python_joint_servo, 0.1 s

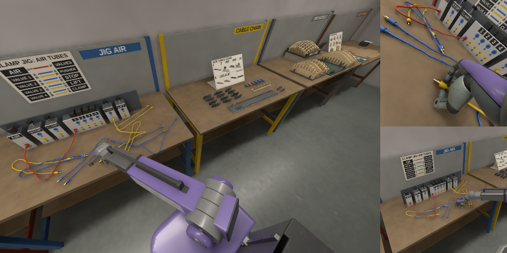R joints -19 75 174 0 -36 7, 759 257 -4, 2 8 -100, 97 23 4, 11, tips 17 27 103, 17 69 105, 7 36 87, -8 31 79, -18 32 70. Torso joints 708. Base. Camera 16 119 838, 51 -45 -73, -66 -75 0
arm.servo_j([-0.324, 1.313, 0.174, -0.006, -0.626, 0.122])
arm.gripper.move(0.011)
arm.move_thumb(0.017, 0.027, 0.103)
arm.move_index(0.017, 0.069, 0.105)
arm.move_middle(0.007, 0.036, 0.087)
arm.move_ring(-0.008, 0.031, 0.079)
arm.move_little(-0.018, 0.032, 0.070)
torso.move(0.708)
base.move(0.000, 0.000, 0.000)

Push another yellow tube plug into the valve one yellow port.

arm.servo_j([-0.323, 1.309, 0.174, -0.006, -0.623, 0.121])
arm.gripper.move(0.007)
arm.move_thumb(0.017, 0.030, 0.104)
arm.move_index(0.018, 0.065, 0.105)
arm.move_middle(0.007, 0.037, 0.087)
arm.move_ring(-0.008, 0.031, 0.078)
arm.move_little(-0.017, 0.032, 0.070)
